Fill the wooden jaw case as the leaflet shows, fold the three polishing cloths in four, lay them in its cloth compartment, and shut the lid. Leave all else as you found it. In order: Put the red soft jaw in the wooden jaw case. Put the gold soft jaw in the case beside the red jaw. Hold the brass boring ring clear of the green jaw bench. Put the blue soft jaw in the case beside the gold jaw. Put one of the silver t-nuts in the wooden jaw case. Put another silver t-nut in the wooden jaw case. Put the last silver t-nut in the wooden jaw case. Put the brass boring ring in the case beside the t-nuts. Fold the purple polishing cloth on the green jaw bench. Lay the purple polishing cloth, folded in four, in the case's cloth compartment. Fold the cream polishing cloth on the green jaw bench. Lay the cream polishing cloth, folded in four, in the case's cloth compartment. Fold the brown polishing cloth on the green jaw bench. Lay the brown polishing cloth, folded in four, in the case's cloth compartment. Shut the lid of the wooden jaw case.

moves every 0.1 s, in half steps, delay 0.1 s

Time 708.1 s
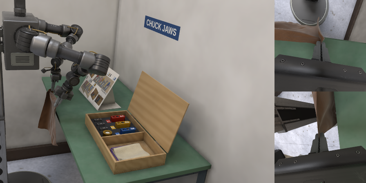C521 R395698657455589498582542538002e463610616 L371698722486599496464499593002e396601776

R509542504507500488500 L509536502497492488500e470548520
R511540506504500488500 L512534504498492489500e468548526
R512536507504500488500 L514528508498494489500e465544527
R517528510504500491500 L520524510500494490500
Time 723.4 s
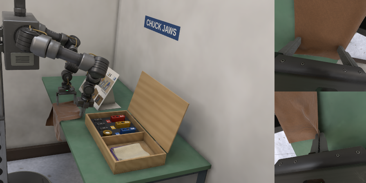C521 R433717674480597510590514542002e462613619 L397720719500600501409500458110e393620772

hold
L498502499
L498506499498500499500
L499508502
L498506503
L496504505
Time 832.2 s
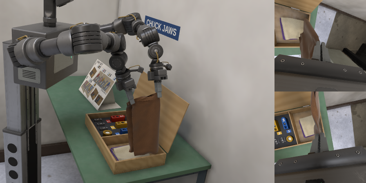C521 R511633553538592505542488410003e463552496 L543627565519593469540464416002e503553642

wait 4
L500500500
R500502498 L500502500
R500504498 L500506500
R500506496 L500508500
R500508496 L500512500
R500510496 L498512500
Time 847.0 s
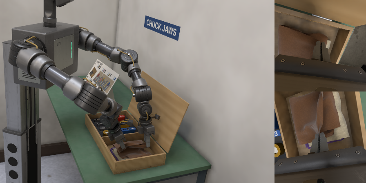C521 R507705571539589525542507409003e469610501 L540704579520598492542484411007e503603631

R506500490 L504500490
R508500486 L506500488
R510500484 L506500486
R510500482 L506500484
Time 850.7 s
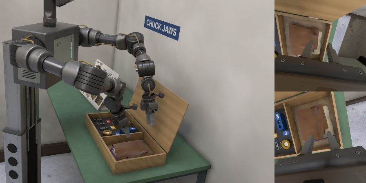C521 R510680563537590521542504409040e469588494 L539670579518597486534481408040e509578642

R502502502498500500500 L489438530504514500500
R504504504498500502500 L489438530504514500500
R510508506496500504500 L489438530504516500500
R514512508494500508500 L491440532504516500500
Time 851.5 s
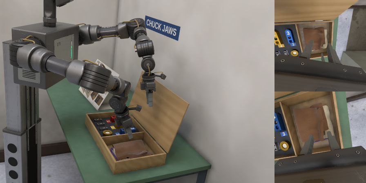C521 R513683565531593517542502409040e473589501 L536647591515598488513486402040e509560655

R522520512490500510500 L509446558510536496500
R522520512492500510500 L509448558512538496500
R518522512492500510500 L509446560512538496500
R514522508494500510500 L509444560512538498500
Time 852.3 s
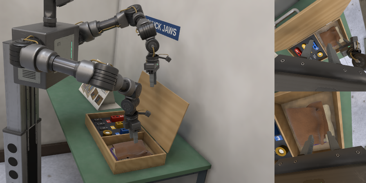C521 R520691568518598508542500409040e479593517 L539627612516599494467500406040e504544671

R508524504496500506500 L521468550510536500500
R508526504496500508500 L525478545510536502500
R508526504496500508500 L531488541510536504500
R508526504496500508500 L535496539510536504500
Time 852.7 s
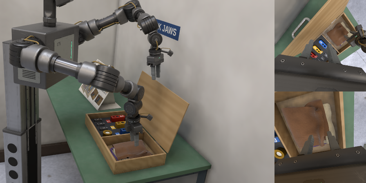C521 R521696569514599506542500409040e480596523 L543620621515599497445506417040e501539676

R508524504498500506500 L537500537510536504500
R506520504498500504500 L537500537510534504500
R504514504498500504500 L535500537510534506500
R502508500 L535500535510534504500
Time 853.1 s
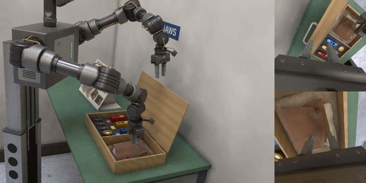C521 R523701570509599505542500409040e481599528 L549620629512599500427509432040e501538675

R502504500 L531500533510532504500
L529500529508528502500
L520500520506520502500
L512500514504514502500
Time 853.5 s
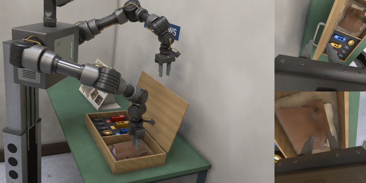C521 R523702570508600504542500409040e481600530 L555620635510599503414510449040e501539672

L506500508
hold
hold
hold
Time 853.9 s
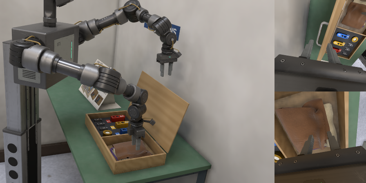C521 R523702570508600504542500409040e481600530 L557620637509600504411510455040e501539671

R498502498500500500492
R496504498502500502500
R494508496504502504500
R492510496506504504500
R488514494506504506500
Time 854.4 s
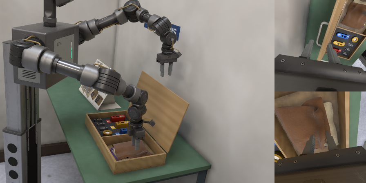C521 R523703570507600505542502409032e481601530 L557620637509600504411510455040e501539671

R486516492506506506500
R486518492508506508500
R486518492508506508500
R488516494508504506500
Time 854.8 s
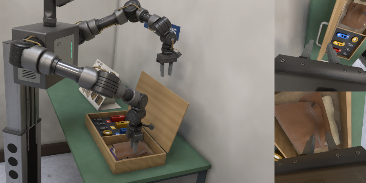C521 R520706568502599510538509408032e480604526 L557620637509600504411510455040e501539671

R490516494506504506500
R492516496
R494516498502502502500
R496514500
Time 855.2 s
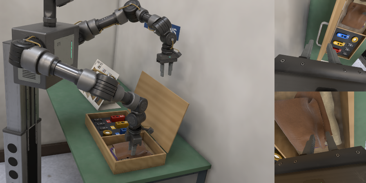C521 R518709567500599513536512407032e479606525 L557620637509600504411510455040e501539671

R498514500
R498514500
R498514500
R498512500
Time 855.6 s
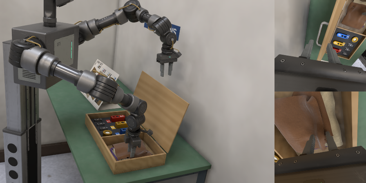C521 R518712567500599513535512407032e479608525 L557620637509600504411510455040e501539671

R498510500
R498508502
hold
hold
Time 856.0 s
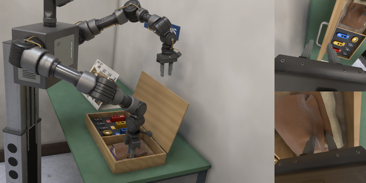C521 R518714568500599513536512407032e479610526 L557620637509600504411510455040e501539671

hold
R500502498500500500497
R500502496
hold
R502500496500500500497
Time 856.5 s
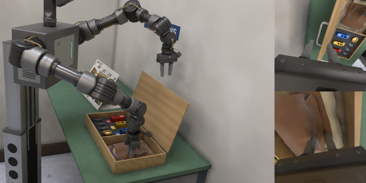C521 R518714567500599513536512407029e478610526 L557620637509600504411510455040e501539671

hold
R502500496500500500497
hold
R502500496500500500497
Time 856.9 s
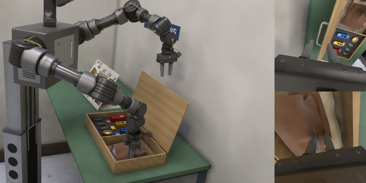C521 R518714567500599513536512407023e478610526 L557620637509600504411510455040e501539671

hold
R502500496500500500497
hold
R500500496500500500497
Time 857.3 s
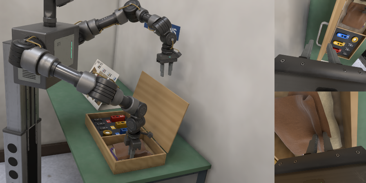C521 R518714566500599513536512407017e478610526 L557620637509600504411510455040e501539671

hold
R500500498500500500497
R502500498
R502500498500500500497
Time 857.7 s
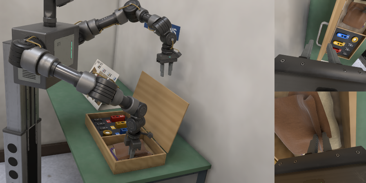C521 R518714566500599513536512407014e478610525 L557620637509600504411510455040e501539671

R500500500
R498500500500500500497
hold
R500500500500500500497
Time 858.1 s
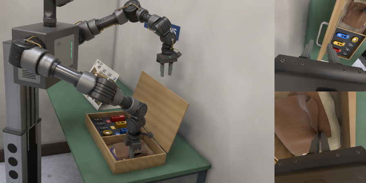C521 R519714566500599513536513407007e478610526 L557620637509600504411510455040e501539671

R500500500
hold
hold
R500502498500500500514
hold
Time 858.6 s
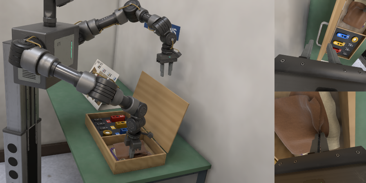C521 R519714566500599513536513407004e478610525 L557620637509600504411510455040e501539671

R502500496
R502500494
R504498494
R502498494
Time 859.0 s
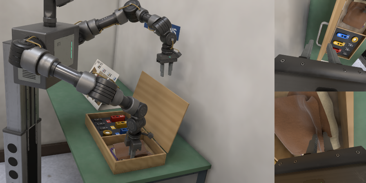C521 R519714565500599513536513407018e478610525 L557620637509600504411510455040e501539671

R502494496
R500490498
R500488500
R500490500
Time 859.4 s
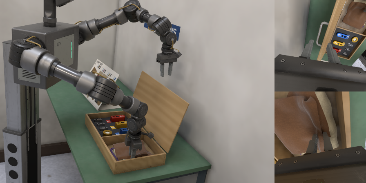C521 R519713564500599513536513407018e478609525 L557620637509600504411510455040e501539671

R500492500
R500496500
hold
hold
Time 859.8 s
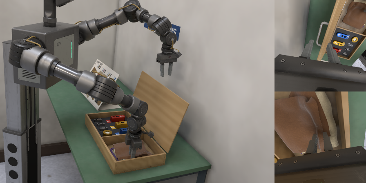C521 R519712564500599513536513407018e478608524 L557620637509600504411510455040e501539671

hold
R500502500500502500497
R500504500
hold
R500504502
R500502502500500500497
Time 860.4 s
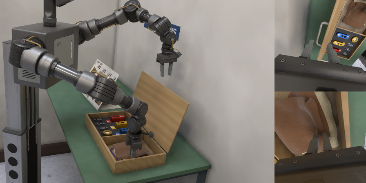C521 R519712564500599513535513407015e478609524 L557620637509600504411510455040e501539671

hold
R498500500500500500497
hold
R498500500500500500497
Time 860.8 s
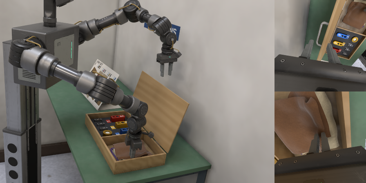C521 R519713564500599513535513407008e478609525 L557620637509600504411510455040e501539671

hold
R500500500500500500497
hold
hold
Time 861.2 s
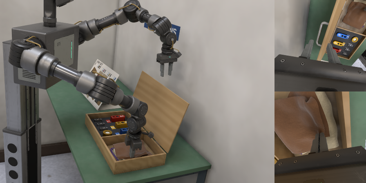C521 R519713564500599513535513407002e478609524 L557620637509600504411510455040e501539671

R500500500500500500507
hold
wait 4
R500496500500498500490
R502494502
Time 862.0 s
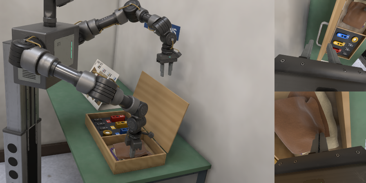C521 R519713564500599513535513407002e478609525 L557620637509600504411510455040e501539671

R506492502500496500500
R506492502500494500500
R508490502500494500500
R508490502500494498500
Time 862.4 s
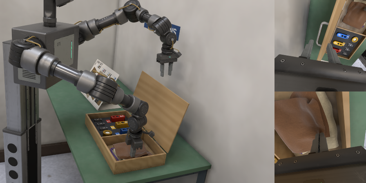C521 R520712565499599513537513408002e479608525 L557620637509600504411510455040e501539671

R512492504500494498500
R514494504500492498500
R516496504500492500500
R514496506500492500500
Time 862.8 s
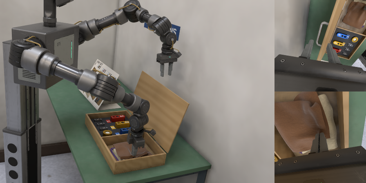C521 R522710565500599513541512410002e479607527 L557620637509600504411510455040e501539671

R514498506500494498500
R512500504500494498500
R510502504500494498500
R508504502500494500500
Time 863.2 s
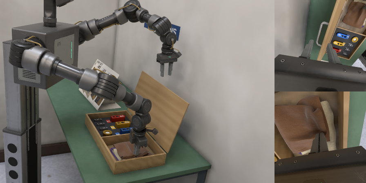C521 R525710566500599513545512411002e480607530 L557620637509600504411510455040e501539671

R506504502500494500500
R506502502
hold
hold
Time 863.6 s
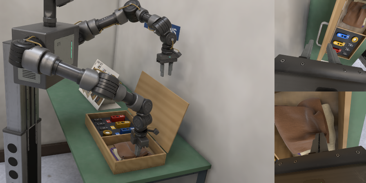C521 R526711566499599513548512413001e480608533 L557620637509600504411510455040e501539671

R500500500
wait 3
R500502500500500500520
hold
R500504500
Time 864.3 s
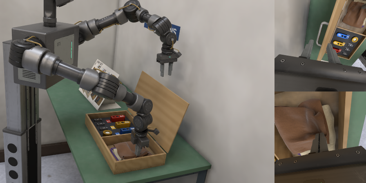C521 R527711567499599513548512413003e480608533 L557620637509600504411510455040e501539671

hold
hold
R500498500
R500490500
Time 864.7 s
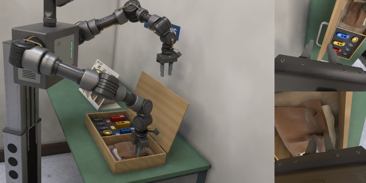C521 R527711567499599513548512413021e480608534 L557620637509600504411510455040e501539671

R500482500
R500472500
R498466500
R498460500
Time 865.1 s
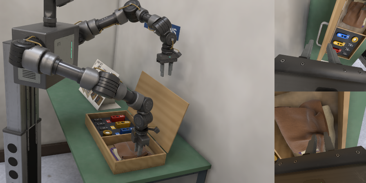C521 R527708567499599513548512413021e480606533 L557620637509600504411510455040e501539671

R498456500
R498456500
R500458500
R498468500e502470492
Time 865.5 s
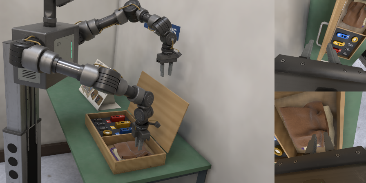C521 R526700567499599513548512413021e481600529 L557620637509600504411510455040e501539671

R500478500
hold
R500496500
hold
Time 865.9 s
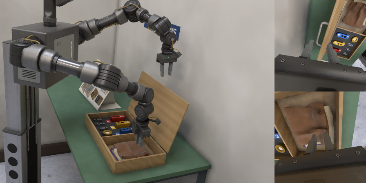C521 R526696567499599513548512413021e481596528 L557620637509600504411510455040e501539671

hold
R498496498500500498518 L500500500500500500486
R494490496 L500502502498502500500
R490480492 L502504502496502502500
R486474488498502500500 L502506504494502502500e506514516
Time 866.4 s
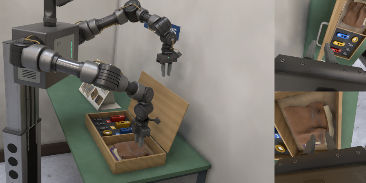C521 R526695566500599513548512413037e481595527 L557620637509600503411510455026e501539671

R484466486 L504510506492502504500
R480462482498504498500 L504512508490502504500
R480456482 L506512508488502504500
R476458481498504498500 L506512508488502504500
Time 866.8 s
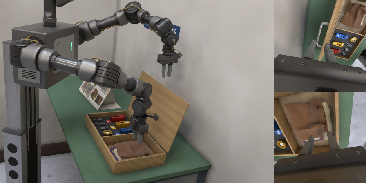C521 R523689563501599512547510412039e481591521 L558622638506600498410505456026e502541675

R474460479498504498500 L506512506488502506500
R469464475498504498500 L506512508488502506500
R463470467498506500500 L506512508488504504500
R457480461498508502500 L506512508488504504500
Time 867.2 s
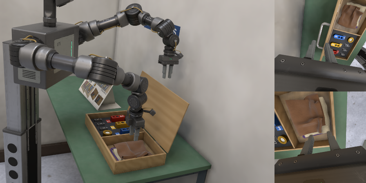C521 R518681559503599511545508411039e478585513 L559625640503599490410498457026e504544679

R449486455498510502500 L506512508488502504500e510526522
R445490449498510502500 L506512508488502504500e512530520
R443492447498510502500 L504514506490502504500
R443494447498512502500 L506512508490502504500
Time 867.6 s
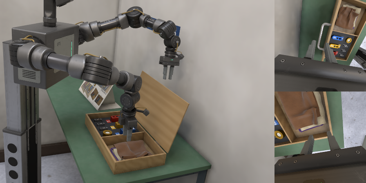C521 R508679551503600509539507408039e474582502 L561627641500599483409493459026e505548683

R443494447498512502500 L504510506490502504500
R441494447498512502500 L504508506492502504500
R441494447498510502500e463486449 L502506504494502504500
R441494447498510502500 L502504502
